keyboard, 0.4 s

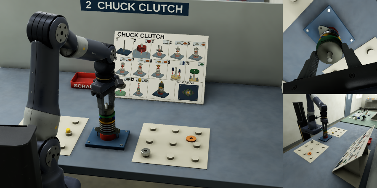R -132 872 1520, 0 100 0, -54 1 -84, 52. Base. Camera 1012, 0 47 88, 100 0 0

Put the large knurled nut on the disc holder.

> q12 x13
